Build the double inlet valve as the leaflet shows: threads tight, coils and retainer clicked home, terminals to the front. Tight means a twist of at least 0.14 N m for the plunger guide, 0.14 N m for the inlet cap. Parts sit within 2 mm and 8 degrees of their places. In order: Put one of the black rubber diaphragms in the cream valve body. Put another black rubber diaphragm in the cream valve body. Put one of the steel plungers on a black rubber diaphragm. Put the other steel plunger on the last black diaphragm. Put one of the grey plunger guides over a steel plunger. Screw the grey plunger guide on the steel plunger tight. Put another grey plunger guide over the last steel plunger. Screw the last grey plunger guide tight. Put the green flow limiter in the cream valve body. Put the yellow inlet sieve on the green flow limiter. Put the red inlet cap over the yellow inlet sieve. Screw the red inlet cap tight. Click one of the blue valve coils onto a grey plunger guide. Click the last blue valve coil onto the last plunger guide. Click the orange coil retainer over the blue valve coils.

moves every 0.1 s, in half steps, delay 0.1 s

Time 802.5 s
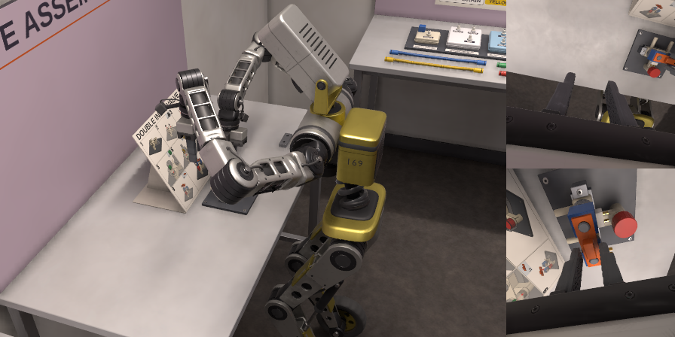C535 R473764630493598480594500466024e504695707 L458714574500600500534500594042e484693515

R500498500
R502490501
R506476506
R515456518
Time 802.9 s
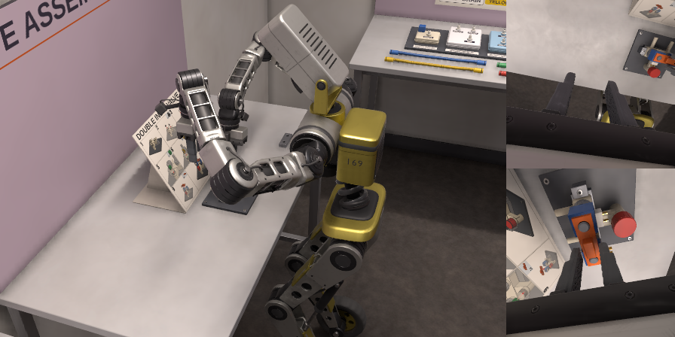C535 R473762631493598480594500466024e505695707 L458715574500600500534500594042e484693515

R527440530
R541430545
R551428558e563468554
R562440569e573476562
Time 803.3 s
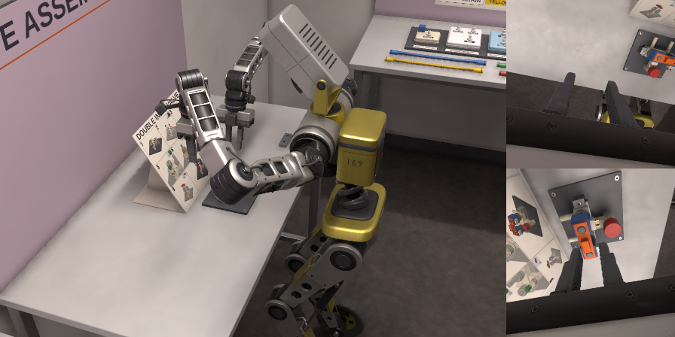C535 R480749639492598480594500466024e512690714 L457715574500600500534500594042e484693515

R564458573e575492565
R556478563e565504555
R543494549
R529500533
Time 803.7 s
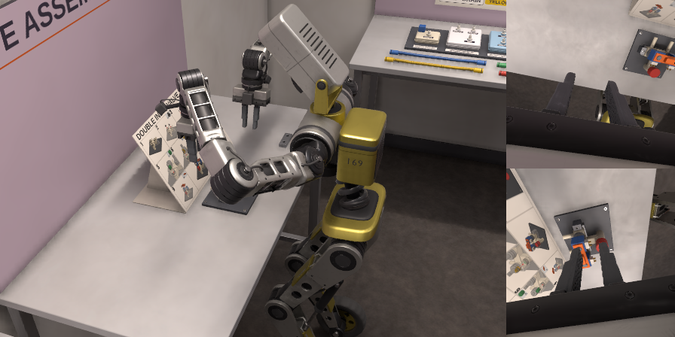C535 R493741653492598480594501466024e528687728 L458715574500600500534500594042e484693515

R518502520
R508502510
hold
hold
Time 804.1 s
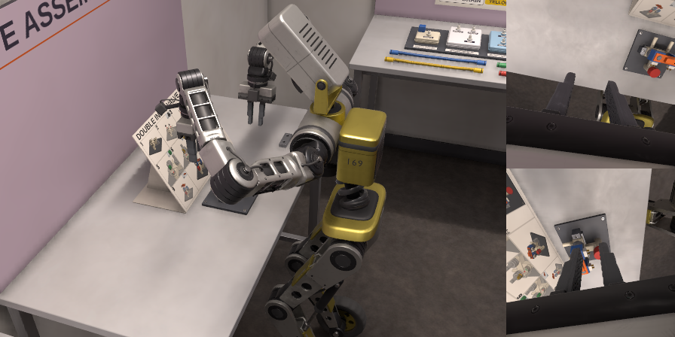C535 R496741657493598480594500467024e533689732 L458715574500600500534500594042e484693515

hold
hold
hold
hold
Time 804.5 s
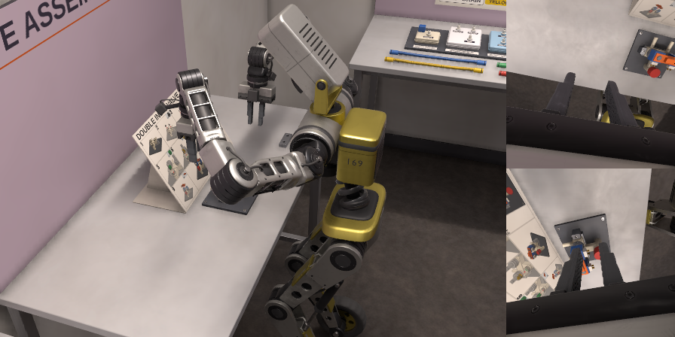C535 R496741657493598480594500466024e533689732 L458715574500600500534500594042e484693515

hold
hold
hold
hold
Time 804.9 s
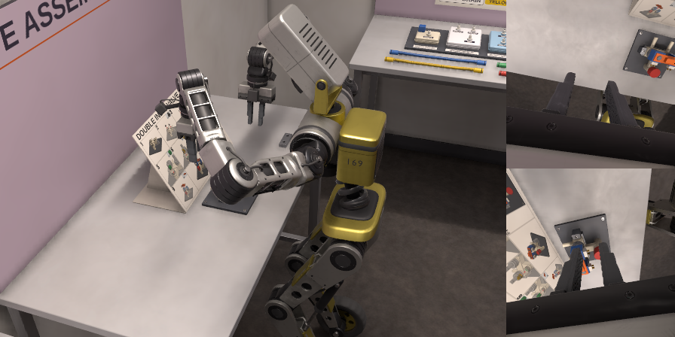C535 R496741657493598480594500466024e533689732 L458715574500600500534500594042e484693515

done
